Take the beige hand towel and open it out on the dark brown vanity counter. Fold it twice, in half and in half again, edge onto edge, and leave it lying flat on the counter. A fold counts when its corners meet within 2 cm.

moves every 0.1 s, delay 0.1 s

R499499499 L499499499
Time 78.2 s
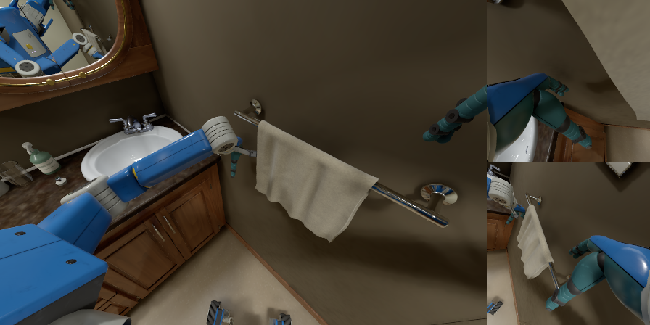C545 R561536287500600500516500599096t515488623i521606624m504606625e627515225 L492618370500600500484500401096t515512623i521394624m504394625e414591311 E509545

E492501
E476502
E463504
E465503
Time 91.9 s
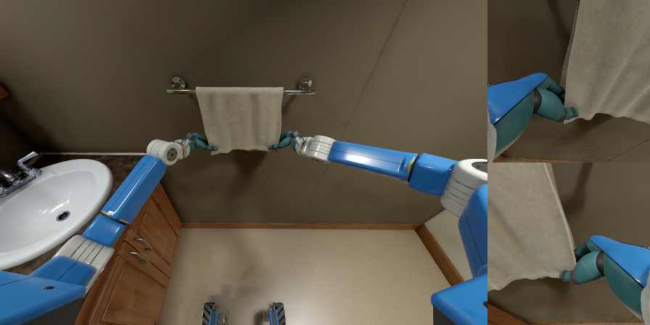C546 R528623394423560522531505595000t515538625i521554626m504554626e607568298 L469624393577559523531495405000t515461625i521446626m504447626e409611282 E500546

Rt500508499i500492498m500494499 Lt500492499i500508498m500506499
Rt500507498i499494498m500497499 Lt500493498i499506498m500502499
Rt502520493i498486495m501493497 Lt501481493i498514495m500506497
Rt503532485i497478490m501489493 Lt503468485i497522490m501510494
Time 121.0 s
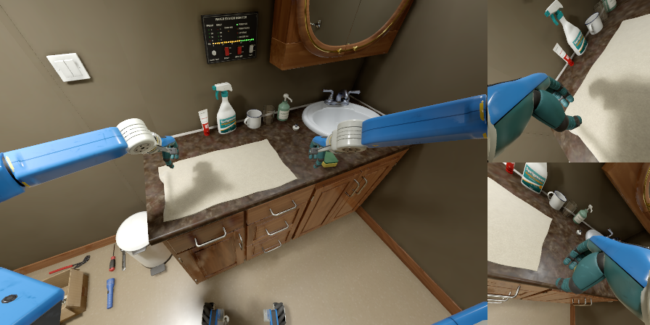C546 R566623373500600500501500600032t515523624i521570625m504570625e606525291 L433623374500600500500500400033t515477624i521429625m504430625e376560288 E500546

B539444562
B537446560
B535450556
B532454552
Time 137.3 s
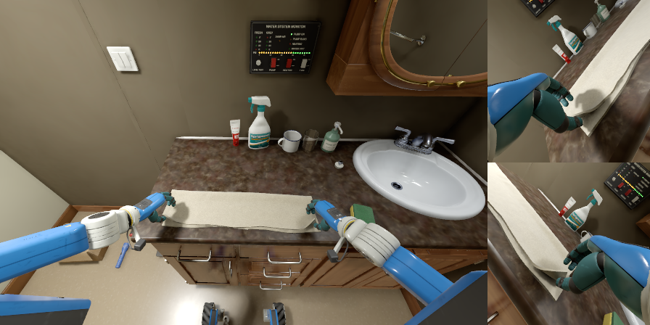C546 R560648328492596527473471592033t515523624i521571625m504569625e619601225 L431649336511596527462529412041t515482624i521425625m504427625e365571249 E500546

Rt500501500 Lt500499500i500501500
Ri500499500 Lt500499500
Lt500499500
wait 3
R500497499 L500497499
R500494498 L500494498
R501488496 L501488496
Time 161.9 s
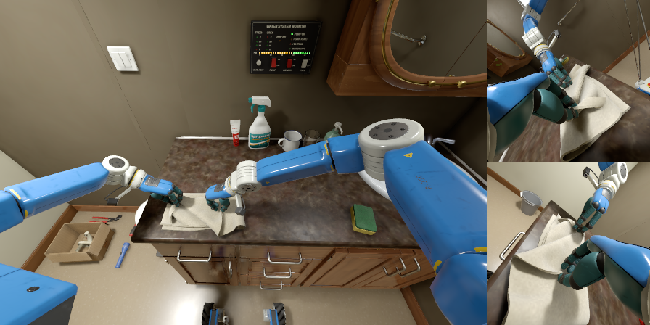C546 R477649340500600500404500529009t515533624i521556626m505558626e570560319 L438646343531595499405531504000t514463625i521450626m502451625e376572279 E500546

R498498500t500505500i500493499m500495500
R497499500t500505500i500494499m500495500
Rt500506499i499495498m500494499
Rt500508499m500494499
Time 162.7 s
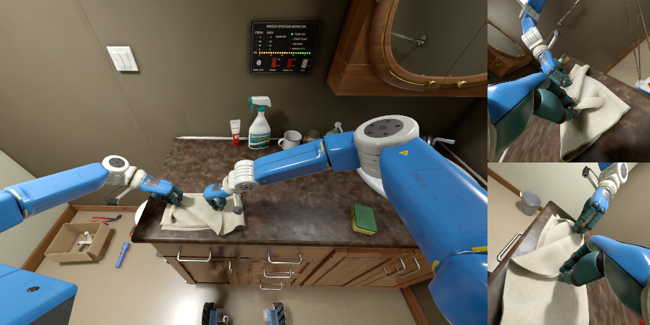C546 R475649340500600500404500529000t514535625i521548625m504548625e569559319 L438646343531595499405531504000t514463625i521450626m502451625e376572279 E500546

Rm501491495
hold
hold
hold
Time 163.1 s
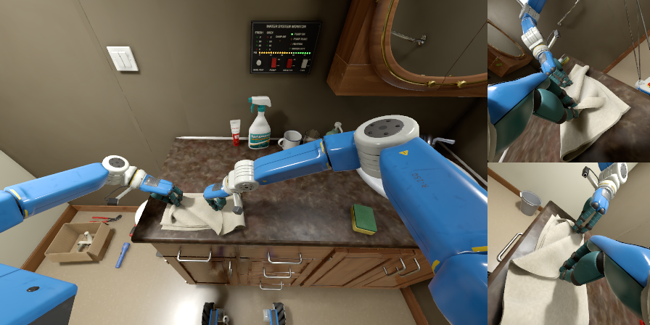C546 R475649340500600500404500529000t515539625i521547625m507548624e569559319 L438646343531595499405531504000t514463625i521450626m502451625e376572279 E500546

hold
R502492497500501501500
R503485496500502501500
R504476495500503500500
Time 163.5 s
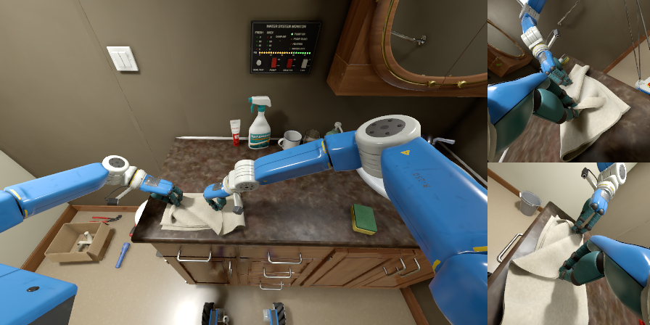C546 R476647340500600500405500531000t515538625i522547625m508548624e570558319 L438646343531595499405531504000t514463625i521450626m502451625e376572279 E500546

R505472495500504500500
R505473495
R504479496500503500500
R502487497
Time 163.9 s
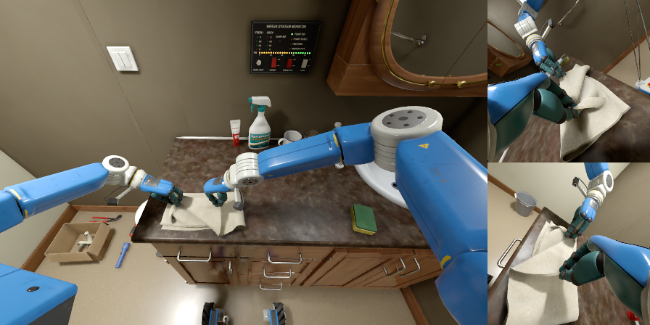C546 R477638338500600500406500534000t515538625i522547625m508548625e574554319 L438646343531595499405531504000t514463625i521450626m502451625e376572279 E500546

hold
hold
hold
R503495498500501500500 L502493500
R504490498500502500500 L504487501
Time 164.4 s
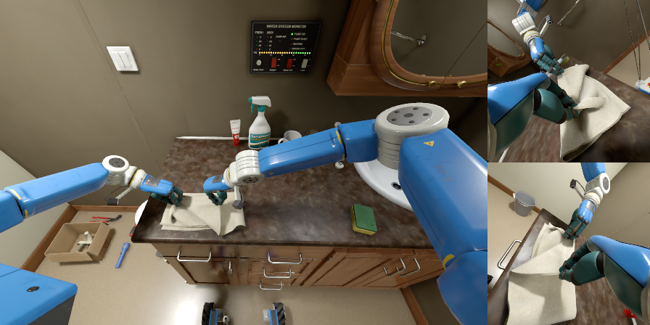C546 R477636338500600500407500536000t515538625i522547625m508548625e575552318 L438646343531595498405531504000t514463625i521450626m502451625e376572279 E500546

R506482497501503500500 L507477504
R508477496501504500500 L510470505
R512472496500506500500 L513465507e500484507
R515470495500507500500 L518464508e502483510
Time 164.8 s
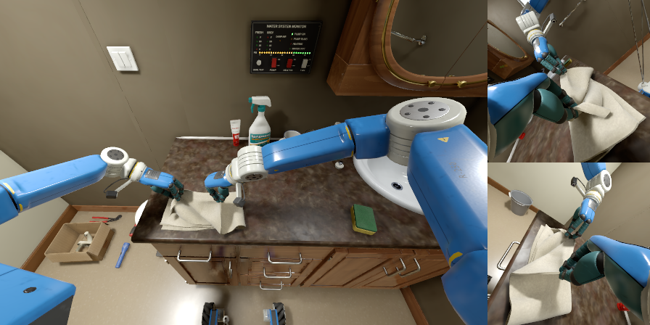C546 R480628337500600500409500541000t515538625i522547625m508548625e579548317 L441636345531595499405531504000t514463625i521450626m502451625e376567280 E500546

R519467494500508500500 L526463510
R523466494500509500500 L533464511
R527466494499510500500 L539465512
R529466493500511500500 L541466512
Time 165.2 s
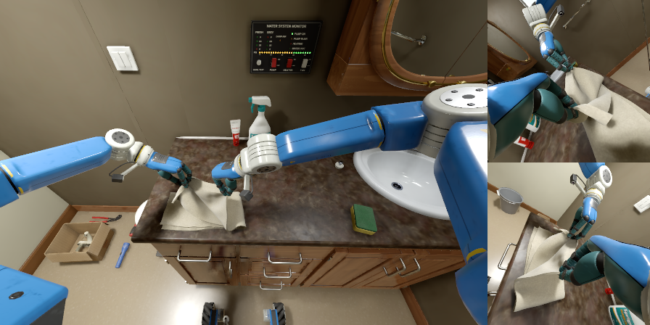C546 R487617336500600501413500550000t515538625i522547625m508548625e586542314 L451624349531595498405531504000t514463625i521450626m502451625e377563284 E500546

R530466493500511500500 L543466512e516492523
R531467493500511500500 L543468512e519490526
R532475494500511500500 L545473512e521491526
R535485495500511500500 L547478511
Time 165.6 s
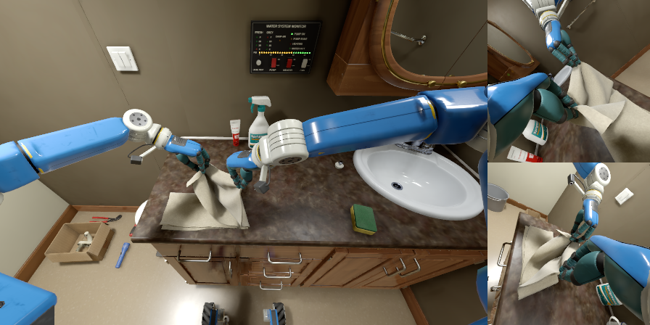C546 R500604333500600501423499564000t515538625i522547625m508549625e599532305 L469610355531595498405531504000t514463625i521450626m502451625e385558295 E500546

R539497496500511500500 L550485511501500501500
R542507497499511500500 L552491510500500502500
R543512497499512500500 L553494510500500502500e536496529
R543513498500512499500 L553495510501500502500
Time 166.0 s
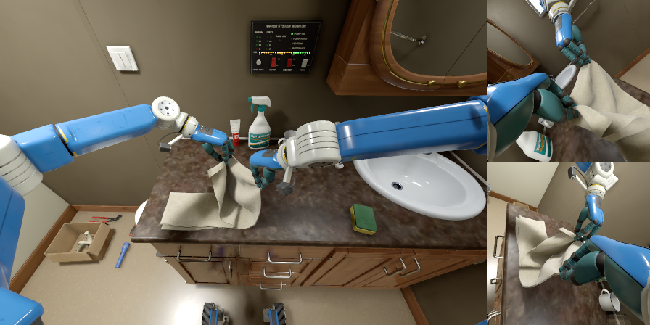C546 R514604332499600500432499574000t515538625i522547625m508549625e608532298 L487607359529596498404529504000t514463625i521450626m502451625e393557303 E500546

R542515497500512499500 L552498509501500502500
R541519496500512499500 L550503507501500502500
R538524495500512500500 L547510504501500502500e539501519
R535528495500511500500e516511479 L544516502501499502500e539503516
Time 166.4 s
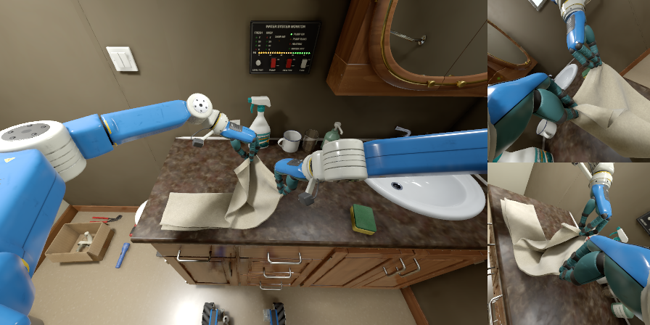C546 R530611331500600500445500584000t514538625i522547625m508549625e618535287 L507608362526597498404526505000t514463625i521450626m502451625e408557313 E500546

R534531495500511500500e514512481 L543520501501499502500
R533531495500511500500e513513482 L542521500501500502500
R532533494500511499500e512514484 L541522500501500502500
R531532494500511499500 L539523500501500502500
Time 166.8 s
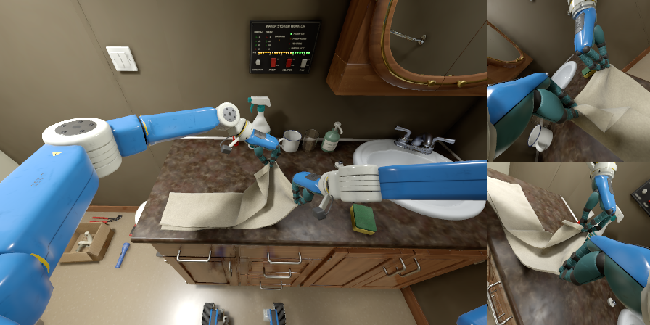C546 R543624330500600500458499591000t514539625i522547624m508549625e623540279 L524616363523597498403523505000t514463625i521450626m502451625e423559318 E500546

R527532494500511500500 L534523499501499502500
R523530494500511500500 L529524499
R519528494500511500500 L524523499501499501500
R517528494499510500500 L521524499501500501500
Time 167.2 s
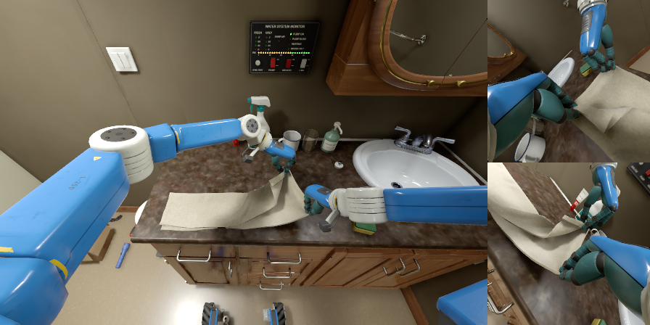C546 R554637328500600501474499596000t514539625i521547624m508550625e627547273 L538628362520598499402520505000t514463625i521450626m502451625e441566320 E500546

R515527494499510500500 L519523499501500502500
R513525494500509499500 L517521499
R511520495500507499500e506530484 L513516499
R508513496500505500500e506529481 L508510499
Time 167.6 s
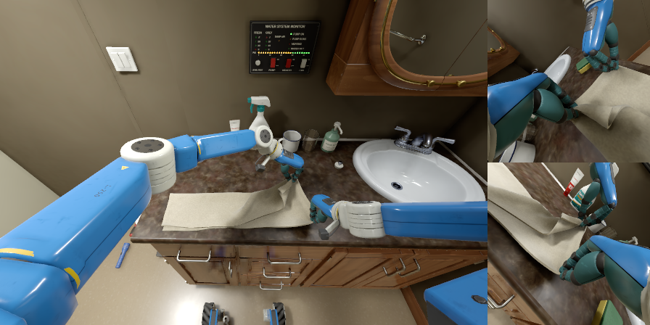C546 R560647326500600501485499599000t514539625i521547624m508550625e628555270 L546637362518598499402518506000t514463625i521450626m502451625e451572318 E500546

R504506496e504520485 L503503500501499500500
Re501508495
hold
R499500499
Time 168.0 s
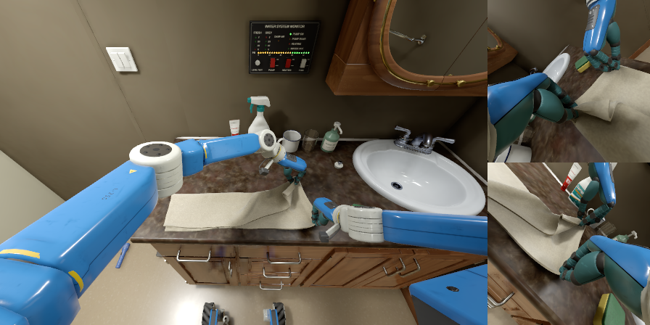C546 R561649326500600501487499599000t514539625i521547624m508550625e629560266 L547638361518598499402518505000t514463625i521450626m502451625e453572318 E500546

hold
hold
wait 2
R498501498 L497498499
R498502498 L498500497
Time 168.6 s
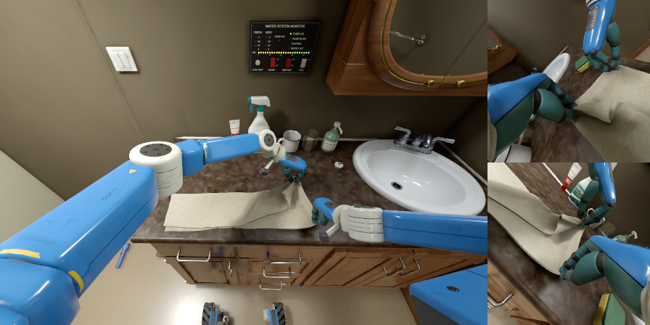C546 R561649326500600501487499599000t514539625i521547624m508550625e629560266 L547638362518598499402518505000t514463625i521450626m502451625e453572317 E500546

R498503498e500509497 L499503494
R498504499e500513495 L500505492
R498504499e499513496 L500505492
R498502499e499508498 L499504493
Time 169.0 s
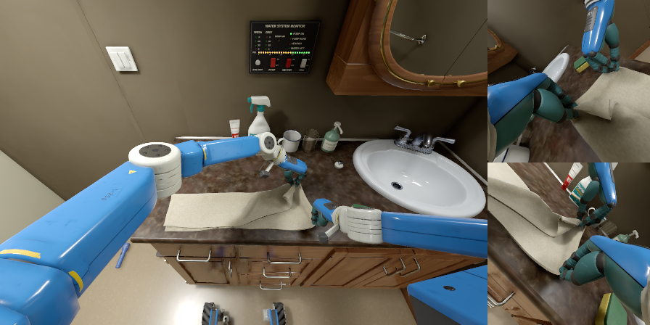C546 R561650326500600500487500599000t514539625i521547624m508550625e629563265 L548640360518598499402518505000t514463625i521450626m502451625e452573317 E500546

hold
hold
L499498499
hold
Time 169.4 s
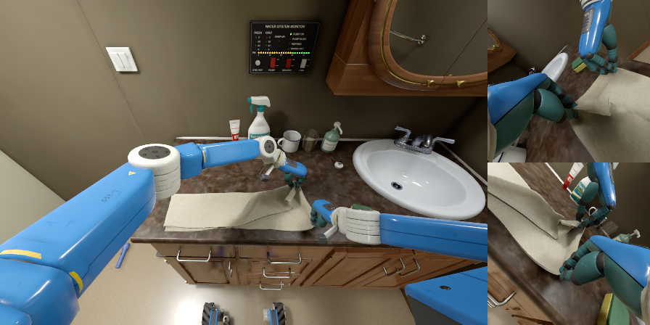C546 R561651326500600500487500599000t514539625i521547624m508550625e629565264 L548642358518598500402518505000t514463625i521450626m502451625e452574317 E500546

hold
hold
hold
R497498499 L499497498
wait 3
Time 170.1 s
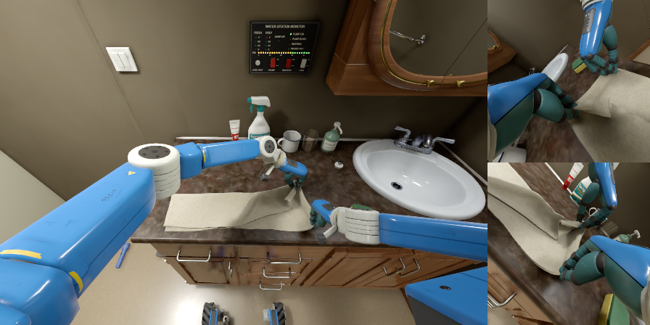C546 R560651326500600500487500599000t514539625i521547624m508550625e629565265 L548641358518598499402518505000t514463625i521450626m502451625e452574317 E500546

hold
Rt505533484i497480489
Rt504522490i498490494m497496496
Rt502501498i500509501m496510500
Rt502486500i500521501m498516500
Rt503482501i501521501m498514500
Rt503481501i501520500m499514501
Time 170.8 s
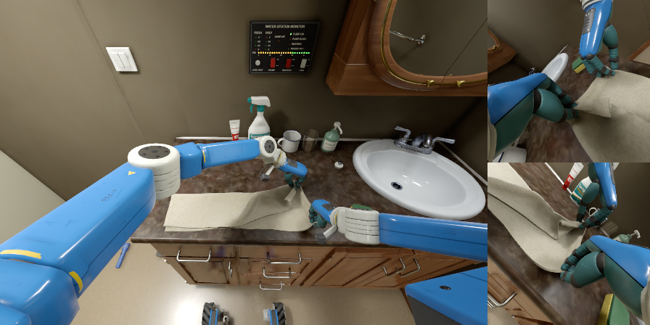C546 R560651326500600500487500599018t515530624i521563625m505564625e629565265 L548641358518598499402518505000t514463625i521450626m502451625e452574317 E500546

Rt500492500i500508500m499507500
Rt500499500i500502500
hold
hold
hold
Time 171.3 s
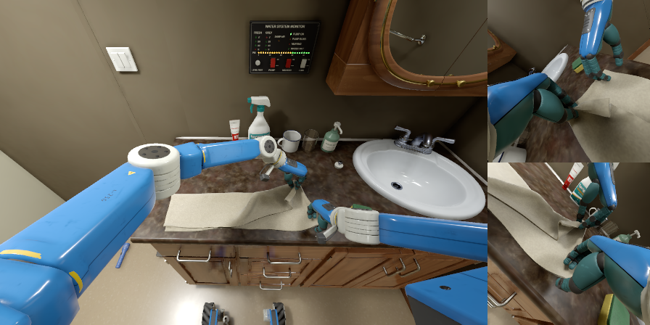C546 R560651326500600500487500599032t515523625i521571625m504570625e629565265 L548641358518598499402518505000t514463625i521450626m502451625e452574317 E500546

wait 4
R500495499
R501491498
R503483498
R506478497501500500500 L499498498
R515473499502499500500 L499497496
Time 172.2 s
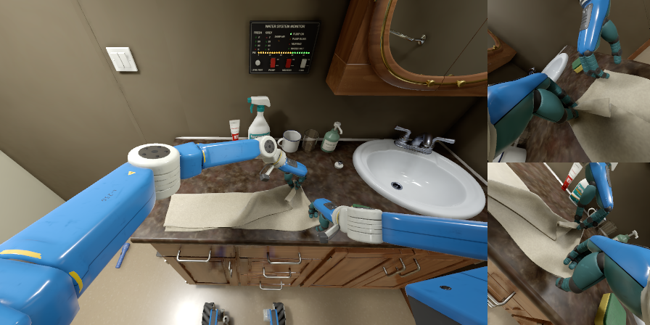C546 R561647326500600501487499599032t515523625i521571625m504570625e630560263 L548641358518598499402518505000t514463625i521450626m502451625e452574317 E500546

R524473500504499501500 L500497494
R533472503506499501500 L501496492500500501500e501493502
R538474505506498501500 L502497489
R541474507506498501500 L504498485500500503500
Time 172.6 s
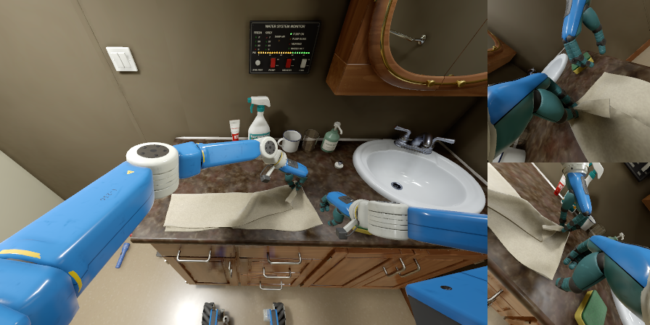C546 R570638326499600505486495599032t515523625i521571625m504570625e632550256 L548641357517598499402517505000t514463625i521450626m502451625e451573318 E500546

R540476509506499501500 L505501481500500504500
R536478509506500501500 L507503479500500505500
R531482509505500500500 L507505479500500506500
R522486507503500500500 L507508482500500506500
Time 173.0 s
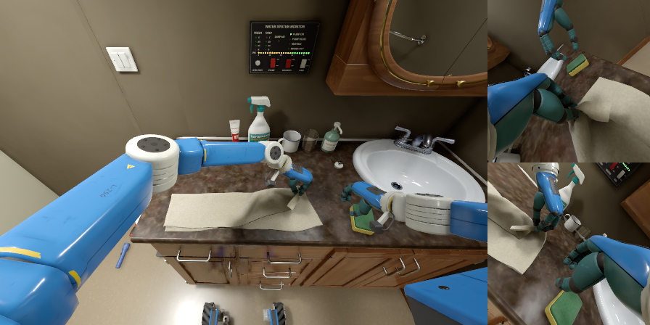C546 R587628331497599514485486598032t515523625i521571625m504570625e632534245 L551642349512599499401512504000t514463625i521450626m502451625e453568319 E500546

R513491504502500500500 L506510486501500505500
L504510491501500503500
L503506494500500502500
L500502497
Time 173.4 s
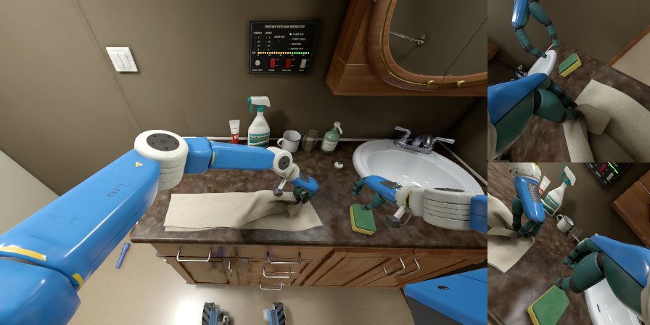C546 R592626333497599517485483597032t515523625i521571625m504570625e631532244 L553646345506600500400505505000t514464625i521450626m502451625e457567318 E500546

hold
hold
hold
Lt504469486i497521490m502507495
Lt502486494i499502499m502496498
